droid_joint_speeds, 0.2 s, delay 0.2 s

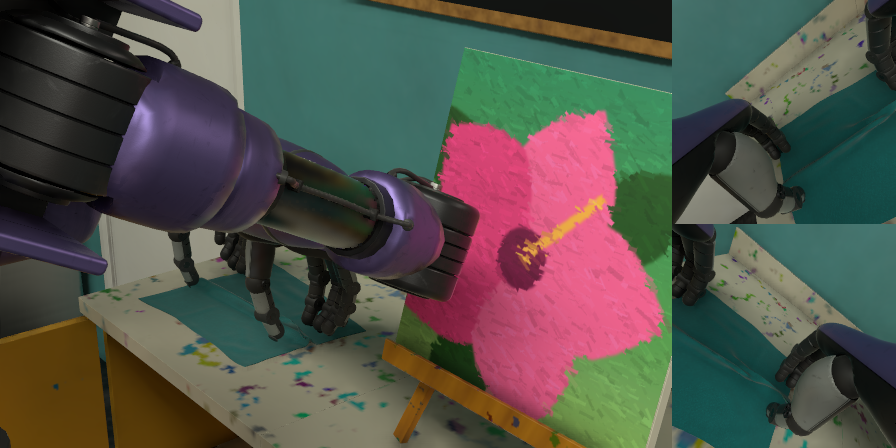R joints 62 -4 -93 87 24 -90 94, 636 208 39, 0 0 -100, 100 -1 0, 46, tips 26 47 217, 37 117 219, 7 120 219, -22 116 213, -48 121 191. L joints 3 46 -13 118 29 -70 30, 652 482 39, 0 0 -100, -100 1 0, 74, tips 26 -32 217, 37 -132 220, 7 -132 219, -22 -133 213, -48 -136 191. Torso joints 673. Camera -277 -1143 824, 56 75 -36, 80 -60 -2

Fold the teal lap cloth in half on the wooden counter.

[-0.03, 0.00, -0.01, -0.02, -0.03, 0.03, 0.00, 0.78, 0.000, 0.012, -0.001, 0.000, -0.009, -0.004, 0.000, -0.006, -0.005, 0.000, 0.000, 0.000, 0.000, 0.000, 0.000, -0.02, -0.02, -0.01, -0.02, -0.03, 0.04, 0.00, 0.56, 0.000, 0.000, 0.000, 0.000, 0.000, 0.000, 0.000, 0.000, 0.000, 0.000, 0.000, 0.000, 0.000, 0.000, 0.000, 0.000]
